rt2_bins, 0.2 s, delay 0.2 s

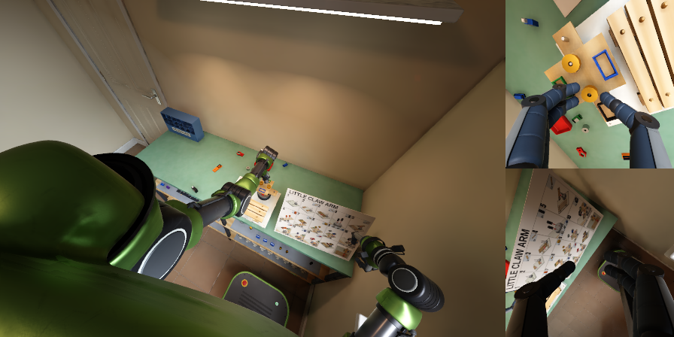R 400 -241 1151, 26 -1 -97, -75 -63 -19, 41, tips 0 -30 145, 12 28 147, -12 29 147. L 625 253 951, 13 -9 -99, -80 58 -16, 29, tips 0 24 145, 12 -22 147, -12 -23 147. Base. Camera 100 35 1824, 54 28 -79, 46 -89 0

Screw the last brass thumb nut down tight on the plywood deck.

0 128 128 128 128 128 128 171 128 128 128 128 128 128 128 128 128 128 127 128 128 129 208 195 128 128 128 128 128 128 128 128 128 128 128 128
